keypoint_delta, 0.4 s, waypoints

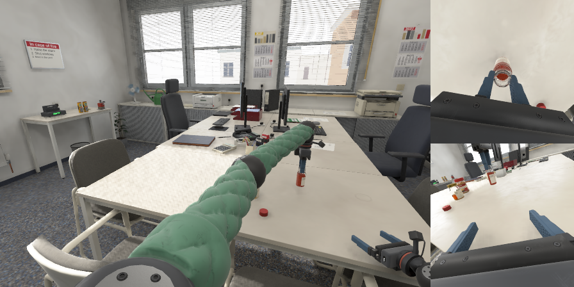R 554 570 626, -17 18 97, 98 0 18, 110. L 441 477 1005, 0 100 0, -22 0 -97, 32. Camera 611, 0 32 95, 100 1 0

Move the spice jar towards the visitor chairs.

R500500500 L501469500502500510498500491
